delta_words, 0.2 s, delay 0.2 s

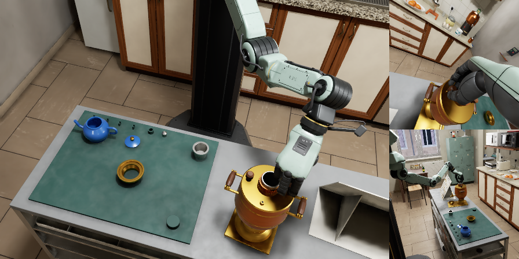R 285 797 477, 0 100 -2, -59 -2 -81, 13, tips 19 39 149, 31 70 149, 9 73 151, -13 52 68. Base. Camera 1093, 3 77 64, 100 -4 0

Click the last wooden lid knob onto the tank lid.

R right 2 down 4 near 1 close 13t500507498i499498499m500496498r500500500 B500500500
